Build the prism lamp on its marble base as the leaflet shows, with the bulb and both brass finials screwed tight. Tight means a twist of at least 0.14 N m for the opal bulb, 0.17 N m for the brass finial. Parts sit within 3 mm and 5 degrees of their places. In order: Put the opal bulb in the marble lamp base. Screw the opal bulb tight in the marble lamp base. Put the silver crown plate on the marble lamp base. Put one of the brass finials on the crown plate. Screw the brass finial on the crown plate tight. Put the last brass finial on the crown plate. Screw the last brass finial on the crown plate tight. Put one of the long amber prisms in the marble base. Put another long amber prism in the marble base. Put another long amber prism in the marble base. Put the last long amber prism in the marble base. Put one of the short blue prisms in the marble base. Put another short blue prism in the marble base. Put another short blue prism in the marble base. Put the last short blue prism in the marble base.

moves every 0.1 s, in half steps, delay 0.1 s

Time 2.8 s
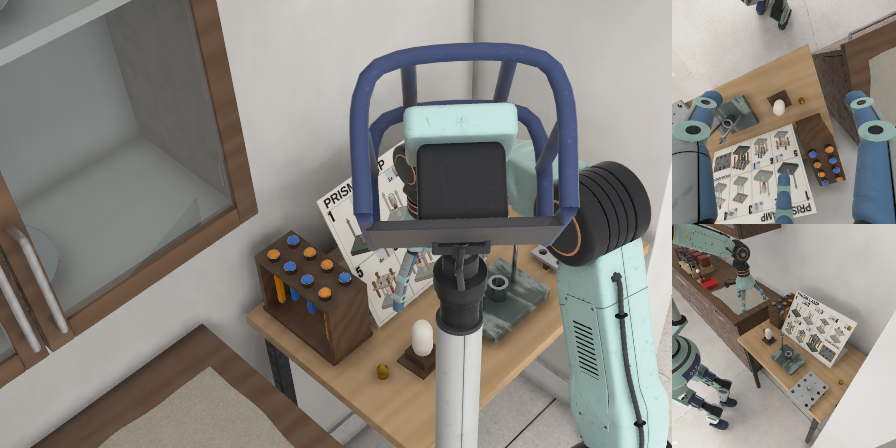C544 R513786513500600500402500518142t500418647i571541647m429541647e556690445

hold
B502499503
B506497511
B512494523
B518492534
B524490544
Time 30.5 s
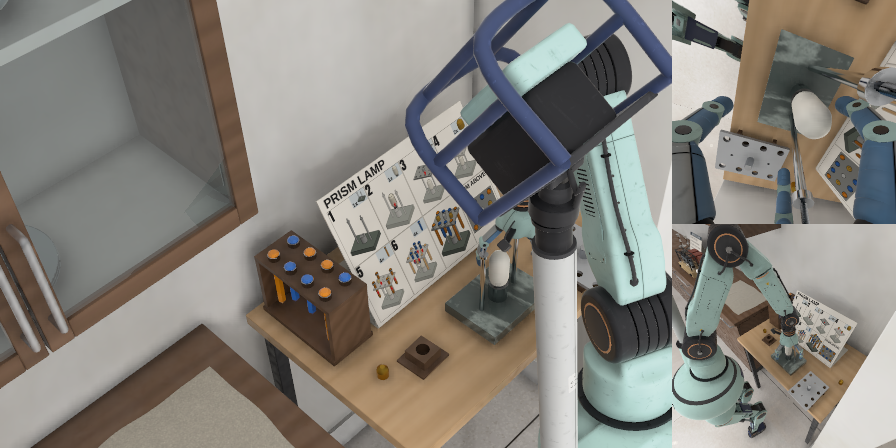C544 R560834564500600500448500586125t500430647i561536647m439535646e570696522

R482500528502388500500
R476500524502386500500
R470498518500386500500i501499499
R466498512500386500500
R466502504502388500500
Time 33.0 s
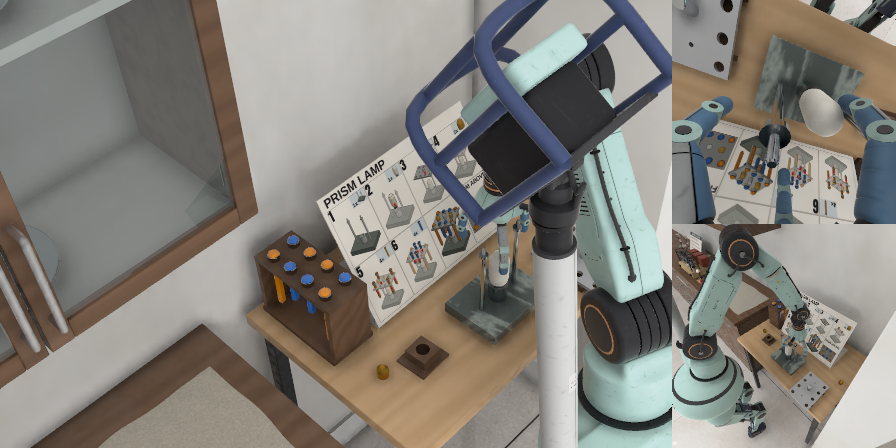C544 R551834576500600500416500446127t500429647i564536646m439535646e567700527

R540500478500612498500
R536500470500614498500i492498502
R528500464500614500500i491498502
R520500458500614500500i490498502
R510500454500614498500i489497502
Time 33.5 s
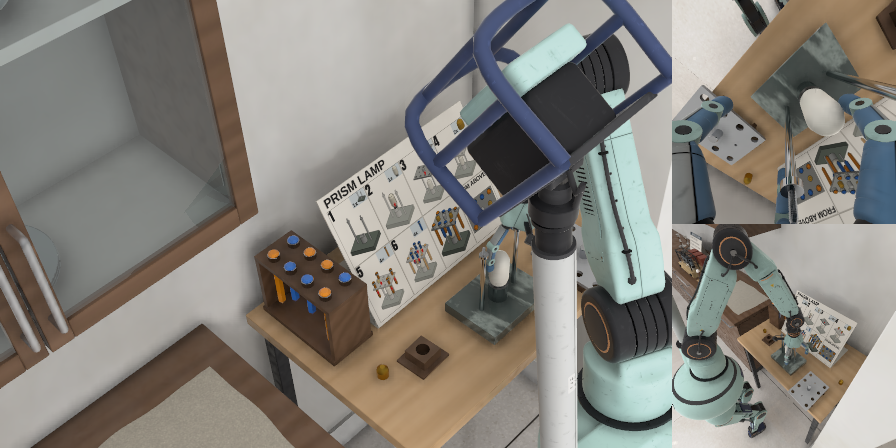C544 R562834569500600500418500558127t500429647i565536646m439535646e571697524

R498500452500614498500i488497502
R488502454500614500500i487496502
R480502456500614500500
R474500458498612500500i488496502
R466500464498612502500i487496502
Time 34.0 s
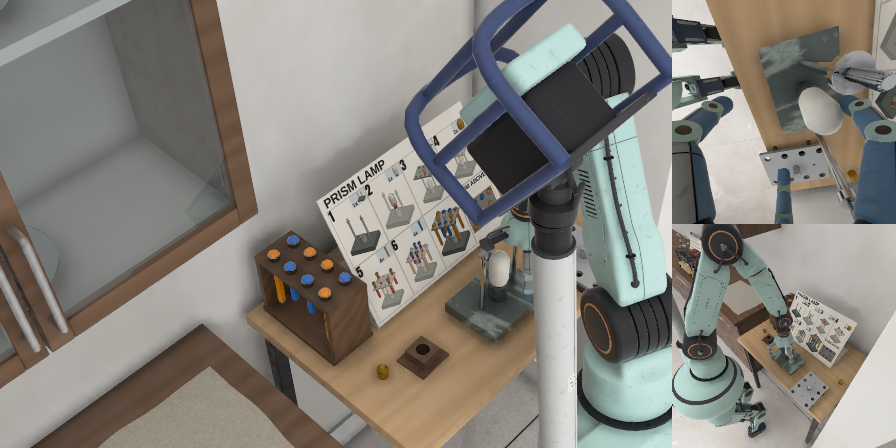C544 R561834557500600500511500599126t500429647i563536646m439535646e570694518

R462500474500612502500
R456500484500614500500i486495502
R452502492498616500500
R454502504498614500500i486494502
R458500512500614500500
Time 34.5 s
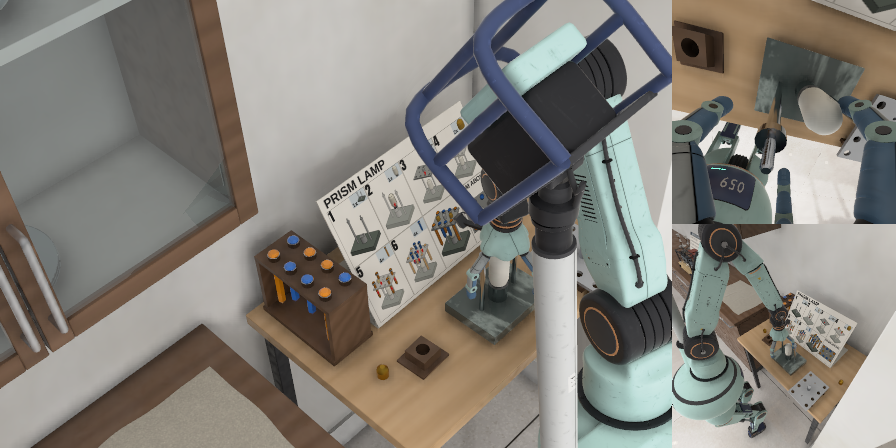C544 R549834552500600500593500538126t500429647i562537646m439535646e566694516

R462502522500614500500i487494502
R468502530500608502500i487494502
R478502528500586502500i487493502
R486502522500562500500
R498502514500538500500
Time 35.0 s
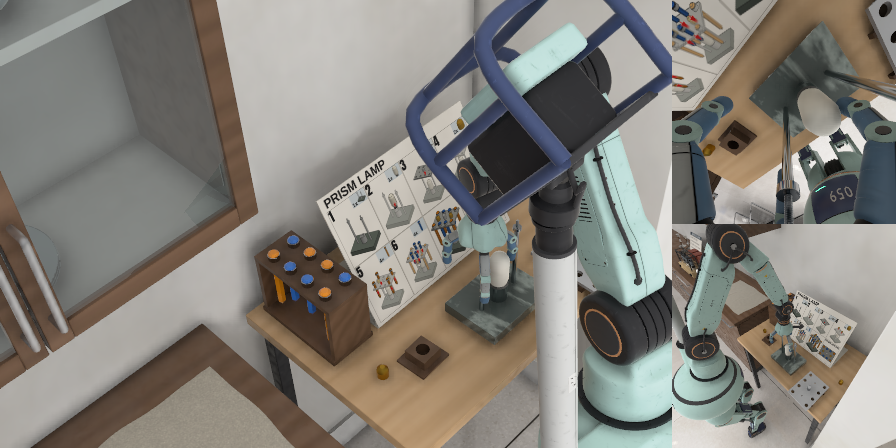C544 R541834559500600500583500444125t500429647i561536646m439535646e562697520

R506500508500520500500
R506500502500508500500
Ri491497502
R500502498i493498501
Ri494499501
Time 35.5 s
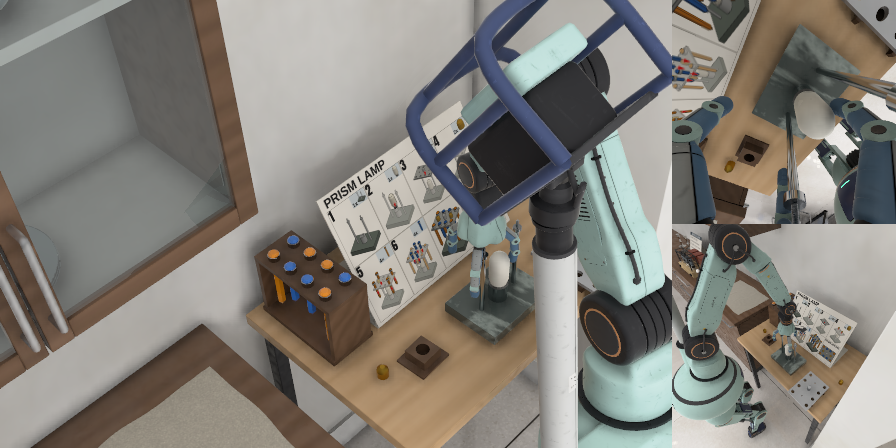C544 R542834562500600500570500429121t500430647i556532647m439535646e562698521

R498502496500498502500i495500501
R502500494500488502500i496500501
R508498492500472500500i497501501
R514498482500436500500i498501500
R520498474500404500500i501501500
R524498474500390500500i505501499
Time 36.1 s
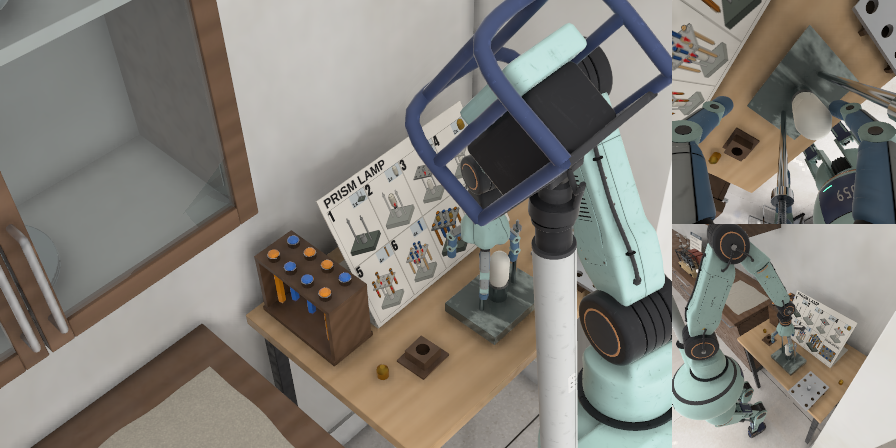C544 R543834560500600500581500441120t500430647i554533648m439535646e563697520

R528498480500388500500i506502499
R532498488498388500500i506502499
R536498492498386500500
R536500502500386500500i502500499
R534502508500386500500
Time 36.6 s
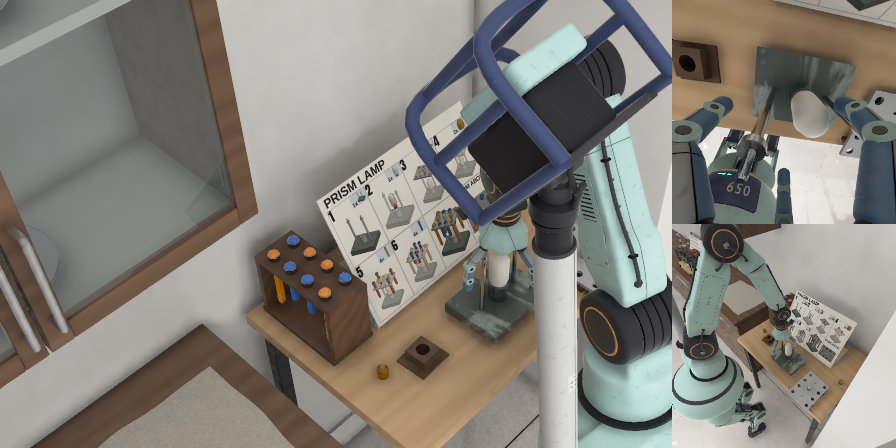C544 R551834555499600499587501549124t500430647i560535647m439535646e567694517

R532502516500386498500
R528502522500388498500
R522502526500386500500
R514500530500388500500
R508500534500386500500
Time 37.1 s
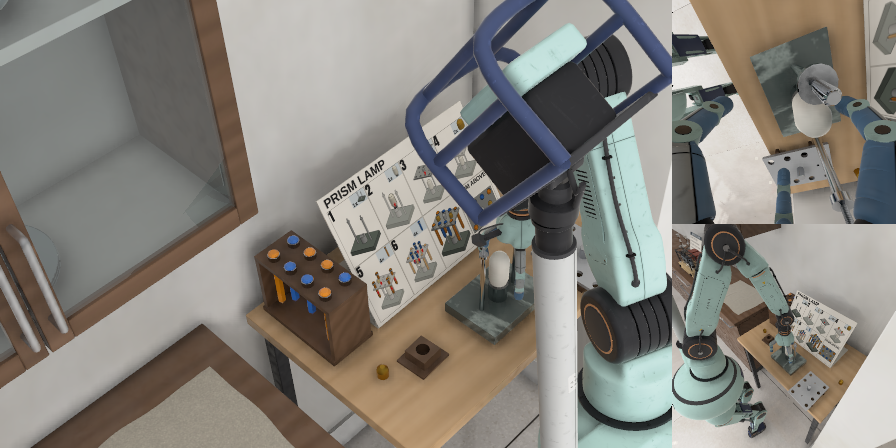C544 R559834559500600499499501600125t500430647i561535646m439535646e570695520

R502500534500386500500
R494500534502388500500
R486498530502388500500
R480500526500388500500
R474500524500386500500
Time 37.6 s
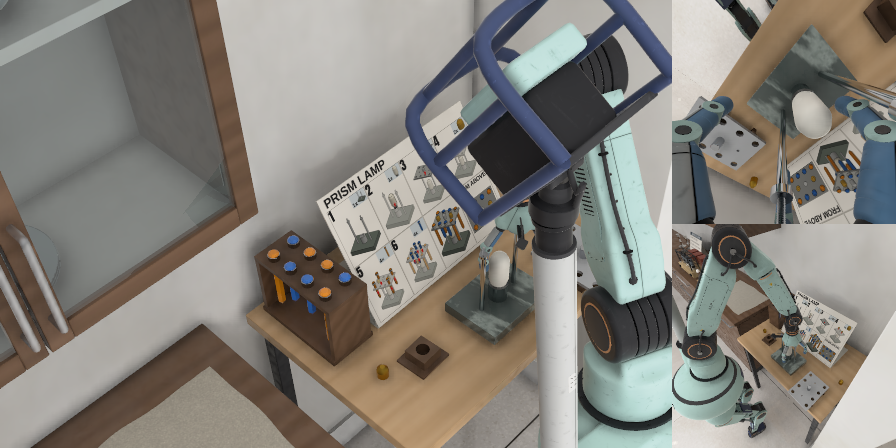C544 R559834568500600500418500557125t500430647i561535646m439535646e569697524

R470500516500386500500
R466500510502386500500
R466502504502388500500
R466500498500388500500
R466500492500388500500
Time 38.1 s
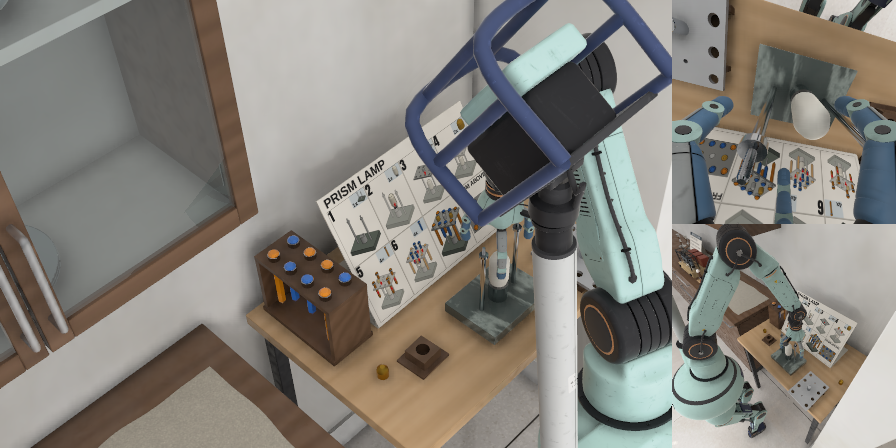C544 R552834572500600500411500455125t500430647i561535646m439535646e566699526

R468500484500386500500
R474500476500386500500
R480500474500394502500
R488500484500434502500
hold
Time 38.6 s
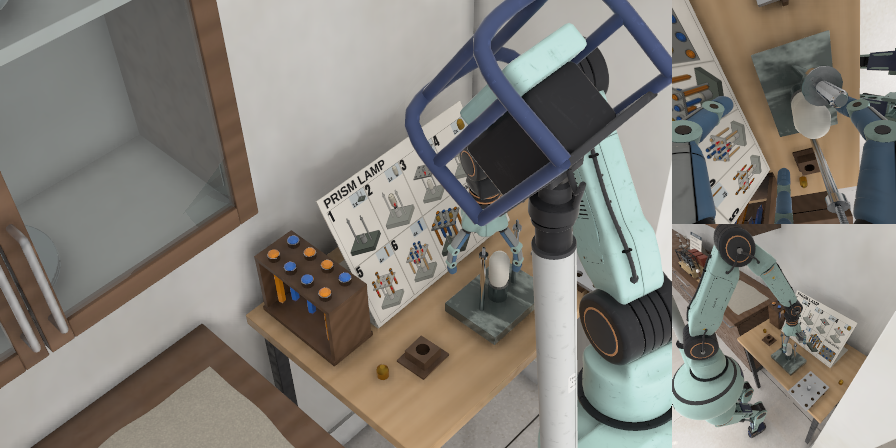C544 R543834568500600500505500400125t500430647i561535646m439535646e563699524

R500500500500498500500
hold
R498500500
R490500508500508500500
R482502516500518500500
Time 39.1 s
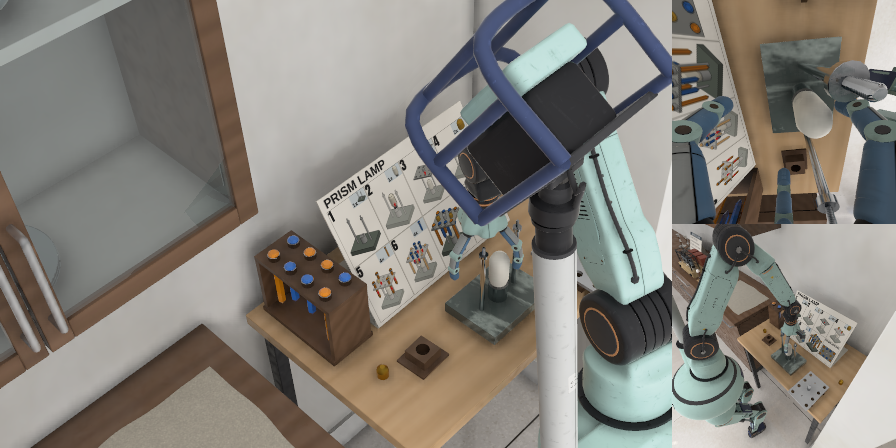C544 R542834567500600501514501401125t500430647i561535646m439535646e562699523

R490502520500534500500
R506500524500552500500
R522500528500580500500i494499502
R534500530500602500500i493499502
R542500526500612500500i492499502
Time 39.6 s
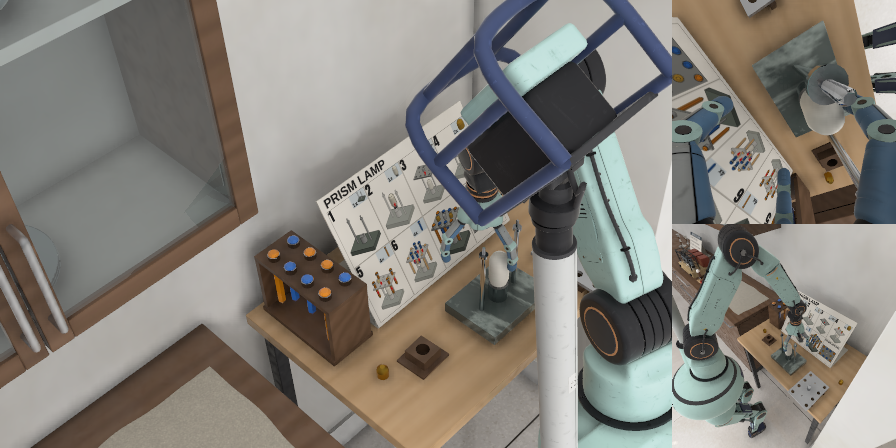C544 R544834573500600500464500407128t500429647i566536645m439535646e562701526

R546500518502614500500i492498502
R548500508502614500500i491498502
R548500498500616500500i490498502
R546500486500614500500i489498502
R542500478500616500500i488497502
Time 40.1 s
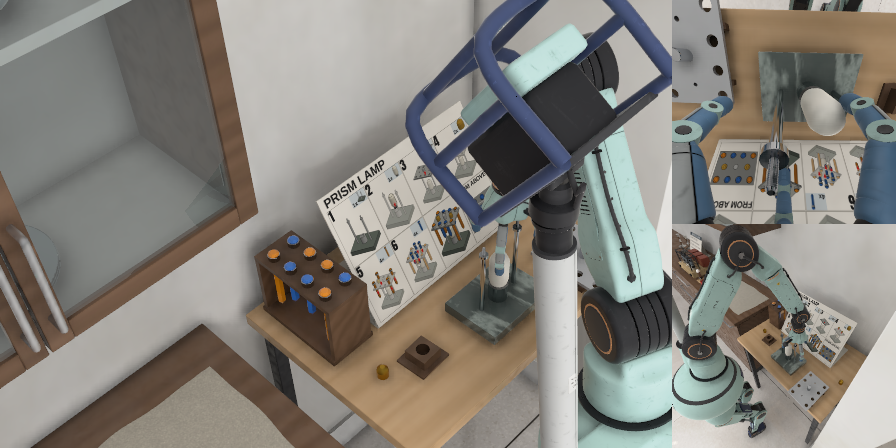C544 R556834575500600500401500486128t500429647i566536646m439535646e567700528

R538498468500616498500i487497502
R532498462500616498500i487497503
R522500458500616500500i486496503
R514500454500618500500i485496503
R502500452500616500500i483495503
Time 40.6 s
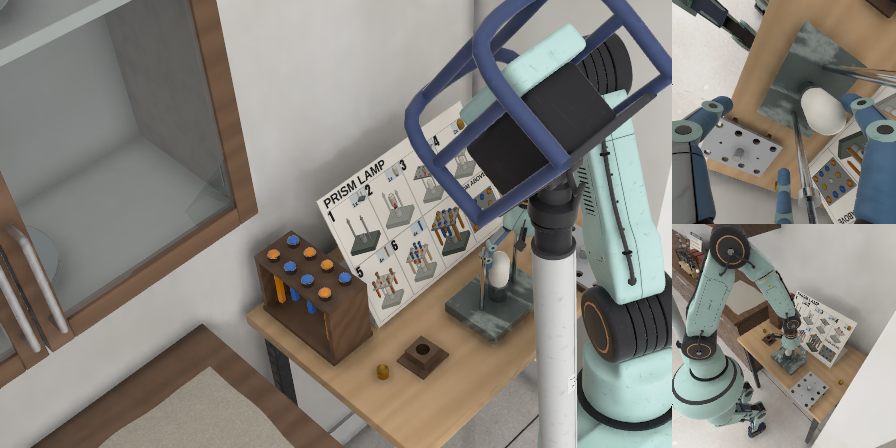C544 R564834565500600500440500580128t500429647i566537646m439535646e571697523

R492500452500616500500i482495503
R482500456500614500500i481494503
R474500460498614500500i481493503
R466498466498614500500i481492503
R460498474500616500500
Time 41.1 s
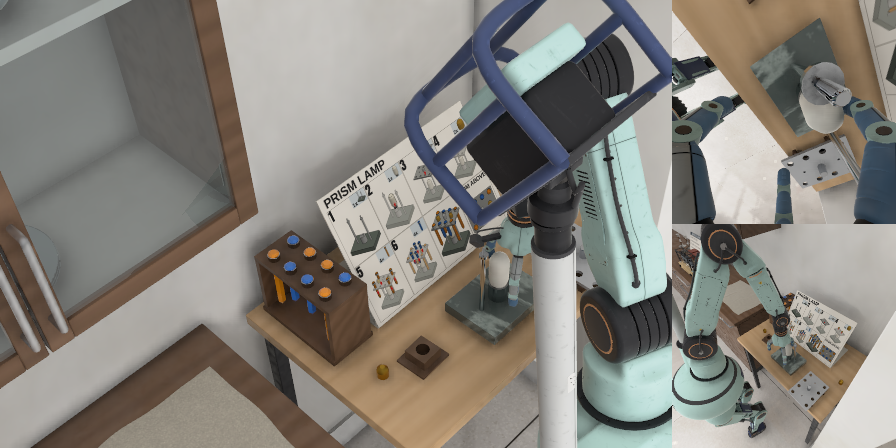C544 R559835554500600500541500591127t500429647i563539646m439535646e570694518

R454500482500616500500i483490502
R452500492500616502500
R452500502500616502500i484490502
R456500510498614502500i484490502
R462498522500616500500i484490502
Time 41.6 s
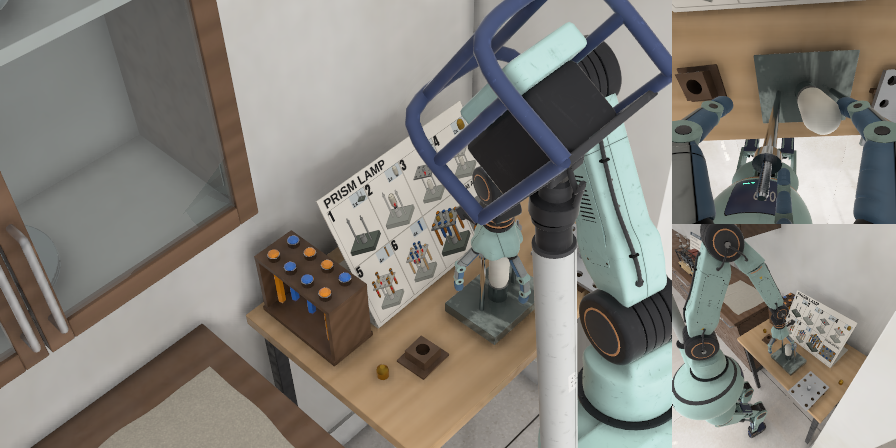C544 R547835553500600500598500518125t500429647i561537646m439535646e565695517

R468498530500610500500i484490502
R478500526500588500500
R488500520500562500500
R500500512500538500500
R508500506500514500500
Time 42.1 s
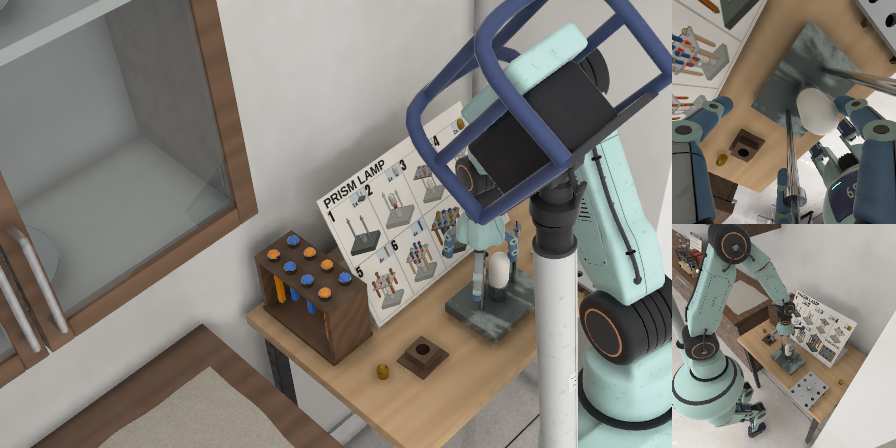C544 R541835560500600500575500434124t500430647i560533647m439535646e562697520

R516500492502464500500i486495501
R522500480502416500500i489497501
R524500476500394500500i493497501
R524502478500390500500i498497501
R526502484500390500500i501497500
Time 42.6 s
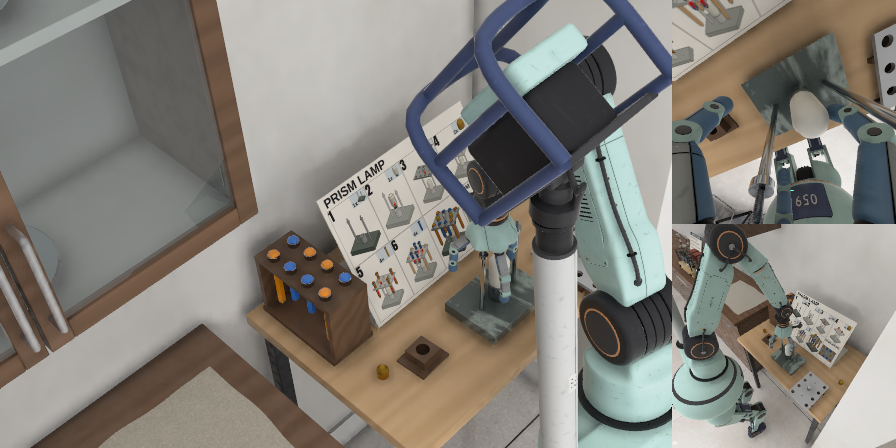C544 R546835557500600500599500485117t500430647i549533648m439535646e564696519

R530502488498388500500i503498500
R532500494498390500500i505498500
R532500502500390500500i505499500
R532500510500390500500i505500499
R526500518500398500500i505503499
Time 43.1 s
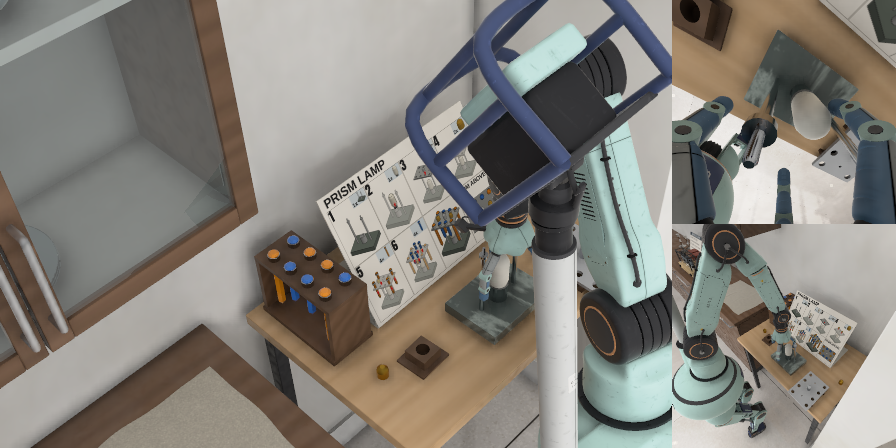C544 R554835555500600500563500578120t500430647i556531648m439535646e567695518

R506500522500436500500i504504499
R484500524i503503499
R474500528
R476500528
R482498518500500500500
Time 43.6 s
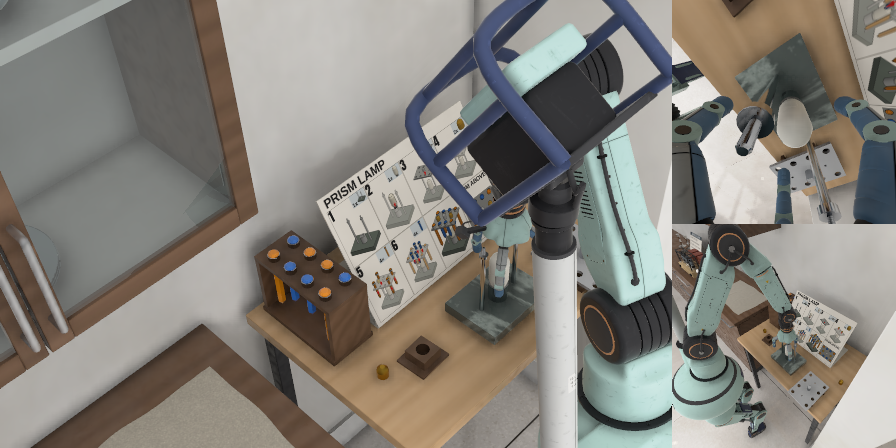C544 R553835562500600500530500596124t500430647i561535647m439535646e567696521

R492498510
R498500504
hold
hold
R502500498t500507500i495497500m506497500
R502500496t500513500i489494500m511494500
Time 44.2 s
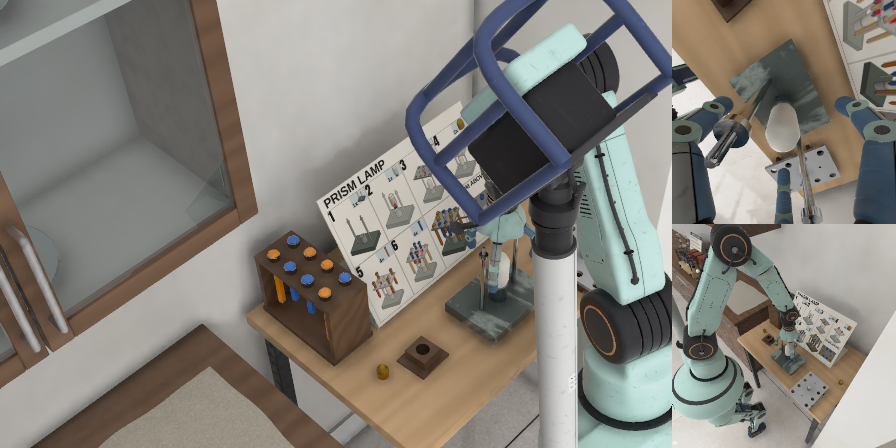C544 R551835564500600500529500596125t500430647i561535647m439535646e566697522

Ri489494500m511494500
R500502498t500507500i489494500m511494500
R500502498500494500500t500503500i489494500m511494500
R502500500500488500500t500504500i489494500m511494500
R502500500500482500500t500506500i490494500m511494500
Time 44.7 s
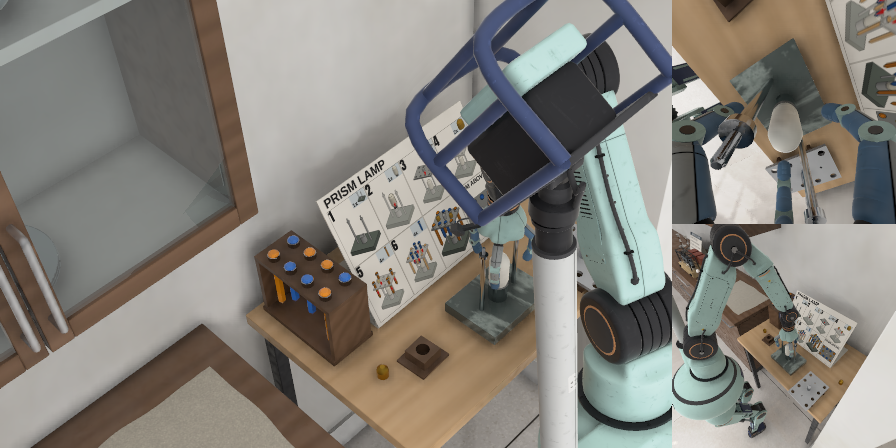C544 R551835563500600500528500596093t500443647i546527647m454527646e566697522

R500500500500478500500t500508500i490494500m510494500
Rt500509500i495497500m504497500
R500500500500496500500t500511500i496497500m504497500
Rt500512500i497498500m503498500
Rt500502499i496497499m504498499
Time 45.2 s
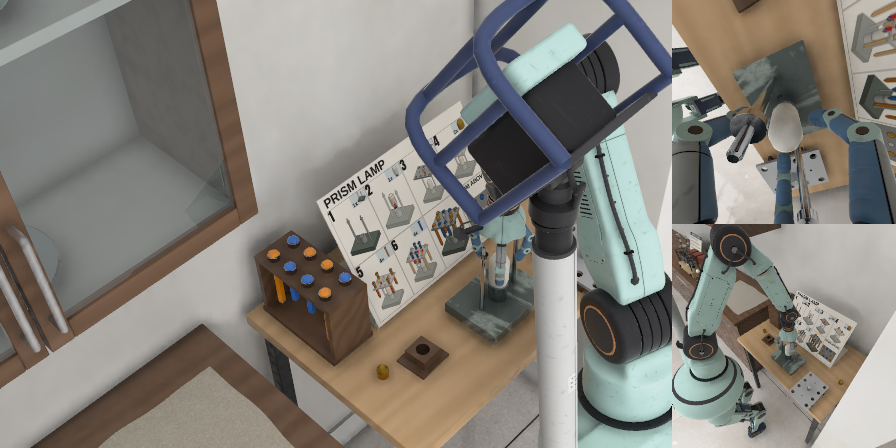C544 R551835563500600500515500599067t500455647i534520647m466520646e566697522

Rt500506498i488493497m512493497
Rt500503500i497498500m503498500
Ri498499501m502499501
Rt500503501i498499502m501499502
Rt500504501m503498501
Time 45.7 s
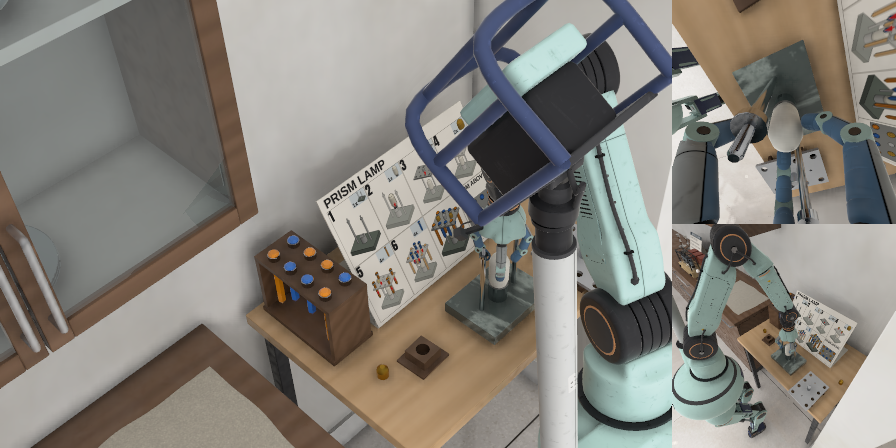C544 R551835563500600500515500599051t500463646i527516646m473516646e566697522

Rt500504500i496498500m504498500
Rt500505500i495497500m505498500
Rt500505500i499500500m505498500
Rt500505500m504497500
Rt500505500i500500499m500499500
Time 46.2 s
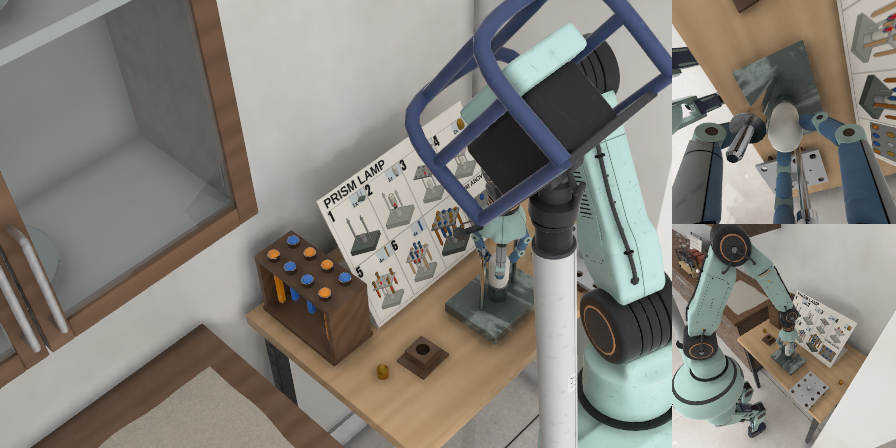C544 R551835563500600500515500599040t500470647i525514647m477513647e566697522

Rt500505500m500500499
Rt500505500
Rt500504499i494497498m506496498
Rt500512495i482490492m518489492
Rt500521489i471484484m528484483
Rt500523487i469482481m531483480
Rt500523488m530484481
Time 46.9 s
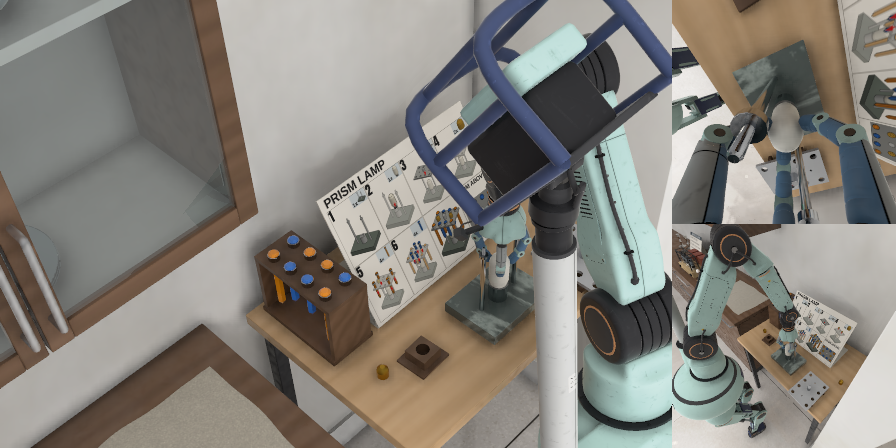C544 R551835563500600499515501599033t500477646i523514646m480511646e566697522

R500498500500502500500
R500498500500506500500
R500498500500512500500
R500498500500520500500
R500498500500526500500
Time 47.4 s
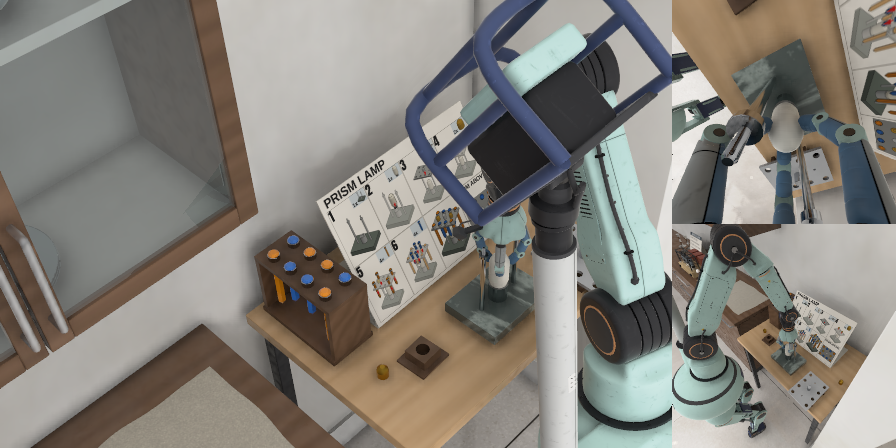C544 R552835563500600500522500598033t500477646i524513646m480512646e566697522

R500498500500530500500
R500498500500530500500
R500496500500520500500
hold
hold
